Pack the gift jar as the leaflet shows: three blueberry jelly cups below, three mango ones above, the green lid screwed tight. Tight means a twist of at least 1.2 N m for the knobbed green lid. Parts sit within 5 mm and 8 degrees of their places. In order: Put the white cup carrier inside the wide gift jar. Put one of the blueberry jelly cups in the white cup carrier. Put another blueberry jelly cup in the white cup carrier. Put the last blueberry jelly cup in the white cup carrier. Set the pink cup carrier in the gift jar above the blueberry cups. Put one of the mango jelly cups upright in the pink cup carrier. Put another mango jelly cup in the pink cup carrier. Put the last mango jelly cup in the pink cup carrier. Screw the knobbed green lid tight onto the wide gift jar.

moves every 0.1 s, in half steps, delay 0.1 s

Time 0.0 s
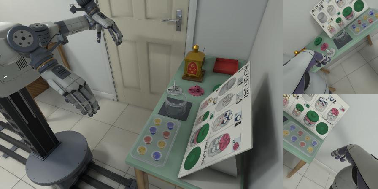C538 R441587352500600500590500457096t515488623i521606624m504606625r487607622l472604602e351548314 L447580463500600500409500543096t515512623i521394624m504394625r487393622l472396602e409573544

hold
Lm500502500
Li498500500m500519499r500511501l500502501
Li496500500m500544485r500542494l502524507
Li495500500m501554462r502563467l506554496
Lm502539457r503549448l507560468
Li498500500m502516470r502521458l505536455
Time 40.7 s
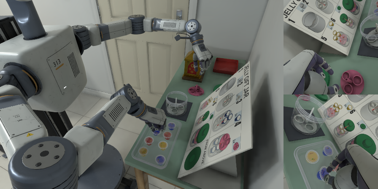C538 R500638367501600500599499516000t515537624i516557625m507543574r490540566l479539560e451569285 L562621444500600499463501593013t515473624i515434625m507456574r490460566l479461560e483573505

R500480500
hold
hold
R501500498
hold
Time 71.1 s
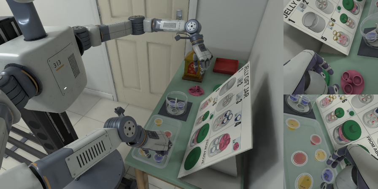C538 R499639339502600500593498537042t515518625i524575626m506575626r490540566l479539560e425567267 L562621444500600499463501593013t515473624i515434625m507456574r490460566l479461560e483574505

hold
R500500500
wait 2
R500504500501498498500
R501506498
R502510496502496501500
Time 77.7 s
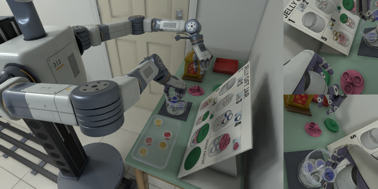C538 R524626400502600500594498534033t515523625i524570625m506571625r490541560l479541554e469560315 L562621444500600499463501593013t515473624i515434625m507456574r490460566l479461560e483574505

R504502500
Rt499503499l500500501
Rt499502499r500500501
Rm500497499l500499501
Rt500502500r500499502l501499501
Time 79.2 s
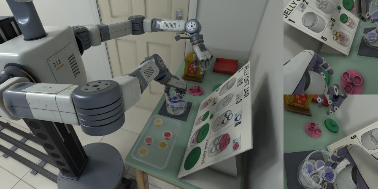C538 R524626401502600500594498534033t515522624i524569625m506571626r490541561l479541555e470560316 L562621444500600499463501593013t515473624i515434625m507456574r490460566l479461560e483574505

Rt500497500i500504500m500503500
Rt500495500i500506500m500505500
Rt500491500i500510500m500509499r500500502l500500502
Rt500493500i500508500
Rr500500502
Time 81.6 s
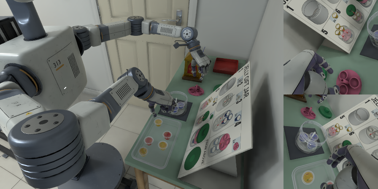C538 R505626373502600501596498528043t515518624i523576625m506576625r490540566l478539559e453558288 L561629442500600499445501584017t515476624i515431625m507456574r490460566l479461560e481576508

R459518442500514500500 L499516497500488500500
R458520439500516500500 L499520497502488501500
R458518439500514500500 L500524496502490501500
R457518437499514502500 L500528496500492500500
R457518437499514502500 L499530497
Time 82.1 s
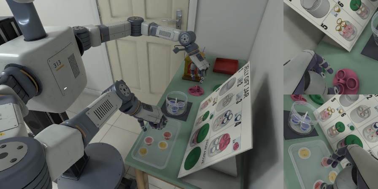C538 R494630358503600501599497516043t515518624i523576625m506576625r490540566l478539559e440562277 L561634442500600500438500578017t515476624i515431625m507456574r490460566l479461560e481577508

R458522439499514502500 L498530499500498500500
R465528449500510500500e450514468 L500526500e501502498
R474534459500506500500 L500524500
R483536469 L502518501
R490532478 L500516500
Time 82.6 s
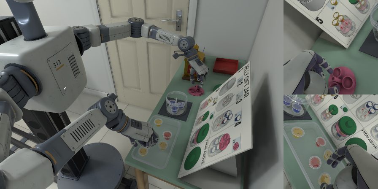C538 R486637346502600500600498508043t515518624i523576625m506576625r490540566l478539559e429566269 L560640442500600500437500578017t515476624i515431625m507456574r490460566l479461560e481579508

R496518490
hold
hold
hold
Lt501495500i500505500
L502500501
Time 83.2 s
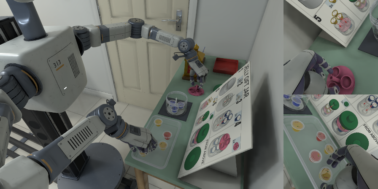C538 R486640344502600500600498508043t515518624i523576625m506576625r490540566l478539559e427568268 L560641442500600500437500578016t515475624i515432626m507456574r490460566l479461560e481579507

Lt500495500i500505500
Lt500496500i500505500
Lt500497500i500506500
Lt500497500i501506500
Lt500496500i501506500
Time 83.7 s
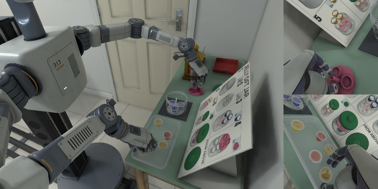C538 R486640344502600500600498508043t515518624i523576625m506576625r490540566l478539559e427568268 L561641442500600500437500578005t515468624i516441626m507456574r490460566l479461560e481579507

Lt500496500i501506500
Lt500496500i501506500
Lt499500500i500503499
Lt500494498i501507497r500500499l500500499
Lt501489496i502512495m500500497r500500497l501500497
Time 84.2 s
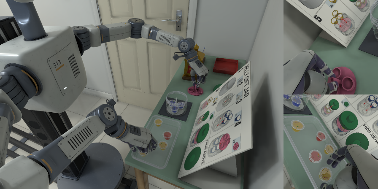C538 R486640344502600500600498508043t515518624i523576625m506576625r490540566l478539559e427568268 L561641442500600500437500578001t515467625i517448626m507456574r490460566l479461559e481579507

Lt502483494i502511495
Lt502482494i501509495m500500497r500500497l501499497
Lt502484495m500500497r500500497
Lt503484495i502510495m500500497r500500497l500500498
Lt503486496i502512495m500500497r500500497l500500498
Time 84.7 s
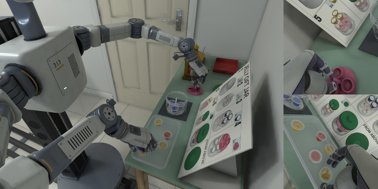C538 R486640344502600500600498508043t515518624i523576625m506576625r490540566l478539559e427568268 L561641442500600500437500578000t514465624i516446625m507456569r491460561l479460555e481579507

hold
Lm500500497r500500497l500499498
hold
Lm500500497r499499498l500499498
L500496500
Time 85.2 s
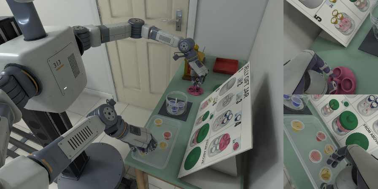C538 R486640344502600500600498508043t515518624i523576625m506576625r490540566l478539559e427568268 L561641442500600500437500578000t515464624i516446625m507456565r490460558l479459552e481579507

L500480500
L500458500m500499499r500498499l500499499
L497438497500498500500
L492428492500494500500
L482426482500484500500
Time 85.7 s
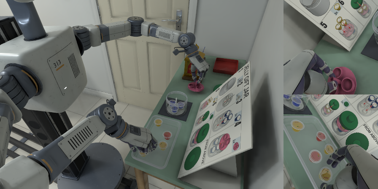C538 R486640344502600500600498508043t515518624i523576625m506576625r490540566l478539559e427568268 L560631441500600500436500577000t515464624i516446625m507455563r490458556l478458551e480576509

L470430472500476500500
L463440465500470500500e492462510
L462452462502468501500
L463466463502468501500
L465480466500466500500
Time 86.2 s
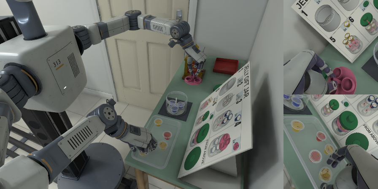C538 R486640344502600500600498508043t515518624i523576625m506576625r490540566l478539559e428567269 L552617433500600501420500559000t515464624i516446625m507455563r490458556l478458551e479568511

L468490467499466502500
L472494469499466502500
L473498467500466500500
L473498467500466500500e515488480
L475500468500468500500
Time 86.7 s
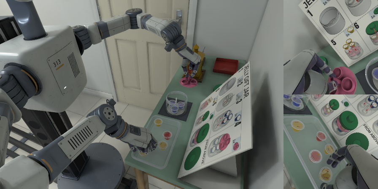C538 R486640344502600500600498508043t515518624i523576625m506576625r490540566l478539559e428568269 L544616425500600500406500534000t515464624i516446625m507455563r490458556l478458551e481566507

L475500468500468500500
L474500469500466500500
L474500469500466500500
L472500469500466500500
L472500469502466501500
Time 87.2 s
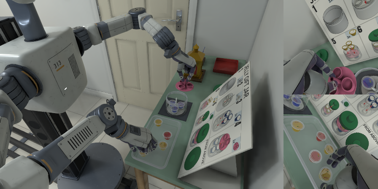C538 R486640344502600500600498508043t515518624i523576625m506576625r490540566l478539559e427568268 L538615418500600500400500506000t515464624i516446625m507455563r490458556l478458551e487564499

L472502469502468501500
L472502469500468500500
L472502469500468500500e523490449
L471500471500468500500
L473500471502468501500
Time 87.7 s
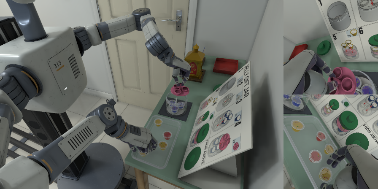C538 R486640344502600500600498508043t515518624i523576625m506576625r490540566l478539559e427568268 L531616410501600500402501478000t515464624i516446625m507455563r490458556l478458551e493562487

L476504475502472501500
L484512480500480500500t503487495r500499499
L490516487499488502500
R500500500 L495512496
hold
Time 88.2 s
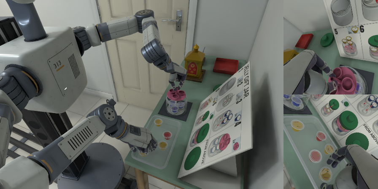C538 R486640344502600500600498508043t515518624i523576625m506576625r490540566l478539559e427568268 L527618406500600500407500463000t515464624i516446625m507455563r490457556l478458551e496564480

hold
hold
L501502498501504498500
L501504498502506494500
L500506500500510494500
L500504500500510494500
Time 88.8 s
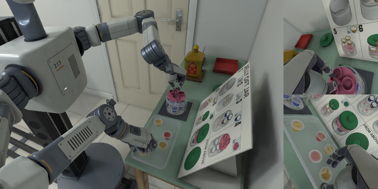C538 R486640344502600500600498508043t515518624i523576625m506576625r490540566l478539559e427568268 L527619406502600501406502465000t516464624i516446625m507455563r490457556l478458551e495564480

L502504501500510494500
L501504498502508494500
L500504500501506498500
hold
hold
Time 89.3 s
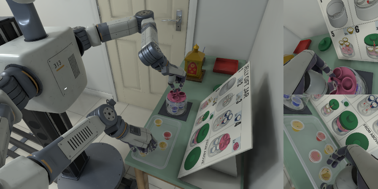C538 R486640344502600500600498508043t515518624i523576625m506576625r490540566l478539559e427568268 L527620406505600501404506472000t516464624i516446625m507455563r490457556l478458551e495564481

hold
hold
L500502500
L500504500
L499506502
L499506502
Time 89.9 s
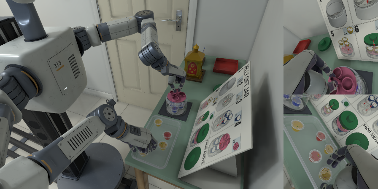C538 R486640344502600500600498508043t515518624i523576625m506576625r490540566l478539559e427568268 L527620406505600501404505472000t516464624i516446625m507455563r490457556l478458551e495565481

L499506502
L500506500
L500506500
L500506500
hold
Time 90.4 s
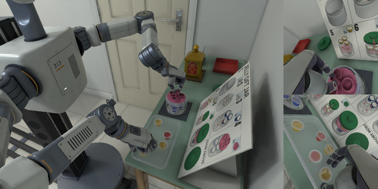C538 R486640344502600500600498508043t515518624i523576625m506576625r490540566l478539559e427568268 L527621406505600501404505472000t516464623i516446626m507455563r490457556l478458551e495566482

L500506500
L500508500
L500512500
L500512500
L500512500t502489497i503515494
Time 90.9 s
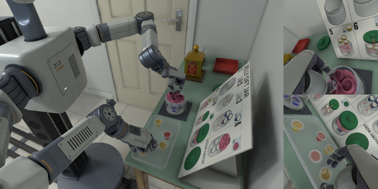C538 R486640344502600500600498508043t515518624i523576625m506576625r490540566l478539559e427568268 L527623406505600501404505472000t516463623i516445626m507455563r490457556l478458551e495567482

L500498500
hold
hold
hold
hold
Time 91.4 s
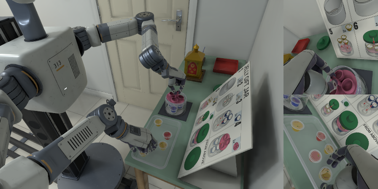C538 R486640344502600500600498508043t515518624i523576625m506576625r490540566l478539559e427568268 L527623406505600501404505472000t516463623i517445626m507455563r490457556l478458551e495566482

hold
L500502500501500498500
hold
L502500501500500496500
hold
L502500501500500496500
L500500500500500494500
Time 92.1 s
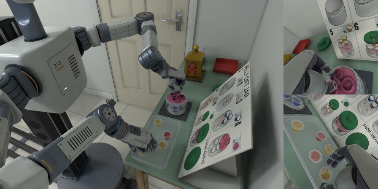C538 R486640344502600500600498508043t515518624i523576625m506576625r490540566l478539559e427568268 L528623406508600501404508472000t516464624i517446626m507455563r490457556l478458551e495567482

L498500499501500492500
L496500500502500490500
L496500500502500490500
L496500500502500490500
L496500498501500492500
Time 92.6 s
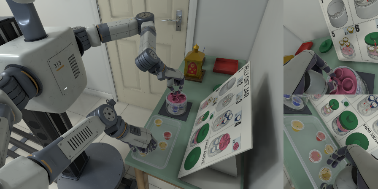C538 R486640344502600500600498508043t515518624i523576625m506576625r490540566l478539559e427568268 L527623406516599502405516472000t516464624i517446626m507455563r490457556l478458551e495567481

hold
hold
hold
L500502500
L500504500
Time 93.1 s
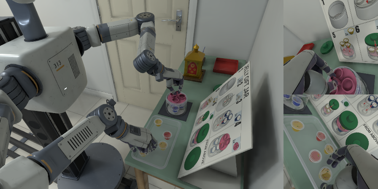C538 R486640344502600500600498508043t515518624i523576625m506576625r490540566l478539559e427568268 L527623406517598503406518472000t516464624i517446626m507455563r490457556l478458551e496567480

L500508500
L500510500
L500510500500498500500
L500510500
L500510500
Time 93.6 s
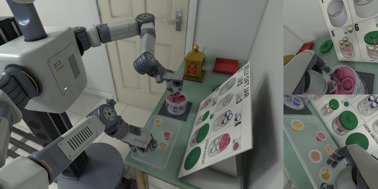C538 R486640344502600500600498508043t515518624i523576625m506576625r490540566l478539559e427568268 L527625406517598503406517472000t516464624i517446626m507455563r490457556l478458551e496568480

L500510500
L500510500
L500510500500498500500
L500510500
L500510500
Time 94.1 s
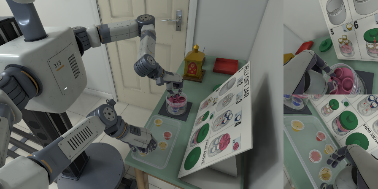C538 R486640344502600500600498508043t515518624i523576625m506576625r490540566l478539559e427568268 L527628406517598503406518471000t516464624i517446626m507455563r490457556l478458551e496570480

L500510500
L500510500
L500508500500498500500
L500508500
L500510500
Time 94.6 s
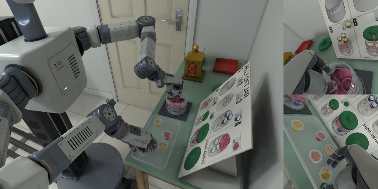C538 R486640344502600500600498508043t515518624i523576625m506576625r490540566l478539559e427568268 L527630406517598503406517470000t516464624i517446626m507455563r490457556l478458551e496571479

L500512500e502500501
L499512502499500502500
L500510500
L500508500
L498506499500498500500
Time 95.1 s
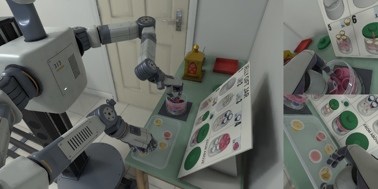C538 R486640344502600500600498508043t515518624i523576625m506576625r490540566l478539559e427568268 L527632406517599503406517470000t516463624i517446626m507455563r490457556l478458551e496572479

L500500500500500500500
hold
hold
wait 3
Lt502491497i501511496
L499502502500498500500t501497499i500504499
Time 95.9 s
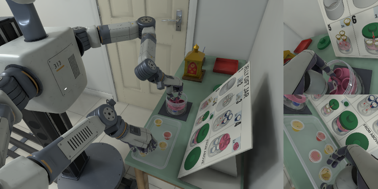C538 R486640344502600500600498508043t515518624i523576625m506576625r490540566l478539559e427568268 L527632406517599503406517470000t516464624i517446626m507455563r490457556l478458551e496572479

Lt500501500i500499500
Lt500503500i500497500
Lt500505500i500495500
L500500500t500510500i499489499m500501505r500502504l500502504
Lt499506500i498491499m500501504l500501503
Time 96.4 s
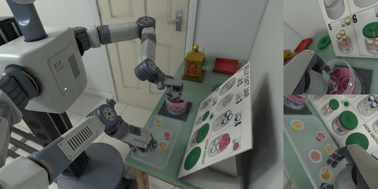C538 R486640344502600500600498508043t515518624i523576625m506576625r490540566l478539559e427568268 L527632407517599503406517469005t516468624i517441626m507455563r490457556l478458551e496572479

Li498495500m500500506r500502507l501502506
Lm499500506l500500503
Lr500500504l500500503
Lm500501503r500500502l500500502
Lm500500502r500500502l501501503
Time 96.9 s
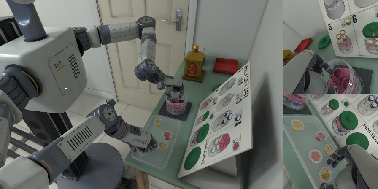C538 R486640344502600500600498508043t515518624i523576625m506576625r490540566l478539559e427568268 L527632407517599503406517469013t515473624i515433626m506457573r490459564l478460558e496572479

Lr500500502
hold
L500488500m500500501
L502466501
L507446505499506502500
L514434512500512504500
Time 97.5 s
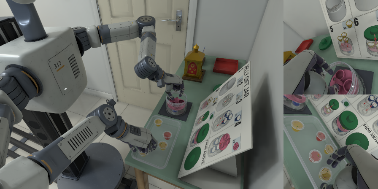C538 R486640344502600500600498508043t515518624i523576625m506576625r490540566l478539559e427568268 L527627407516599503406516470013t515473624i515434626m506457574r490460566l479461560e496570480

L522446520500520504500
L528468527501528507500e477474555
L531488530501532509500
L534492534501532509500
L536496533501532509500
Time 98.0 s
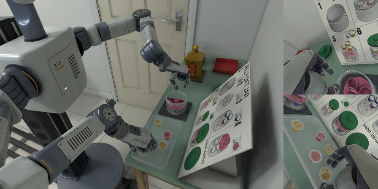C538 R486640344502600500600498509043t515518624i523576625m506576625r490540566l478539559e427568268 L534619413510599501401510492013t515473624i515434626m506457574r490460566l479461560e490565493

L536496533501534509500
L536498533501534509500
L536498533501532509500
L534500532501532507500
L530502532501532507500
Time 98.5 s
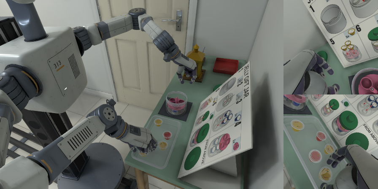C538 R486640344502600500600498508043t515518624i523576625m506576625r490540566l478539559e427568268 L542619421503600500402503520013t515473624i515434626m506457574r490460566l479461560e484565503

L527506533500534504500
L529510534499534502500
L531516535499534502500e486504518
L531520535499534502500
L530520532500534500500
